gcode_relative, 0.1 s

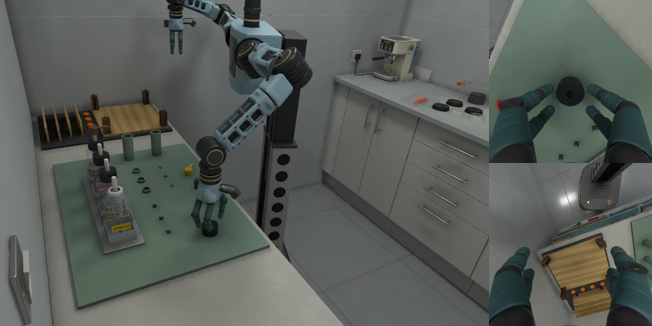R 340 -331 348, 0 0 -100, 0 100 0, 112, tips 19 -66 131, 19 66 131, -19 66 131, -19 -66 131. L 236 594 62, 0 0 -100, 54 84 0, 48, tips 18 32 131, 19 -32 131, -19 -32 131, -19 32 131. Base. Camera 299 1469 736, -15 -86 -48, -99 14 6

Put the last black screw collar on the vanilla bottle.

T2 G91 G1 X0.1 Y0.3 Z-6.1 A0.0 B0.0 C0.0 S47.8
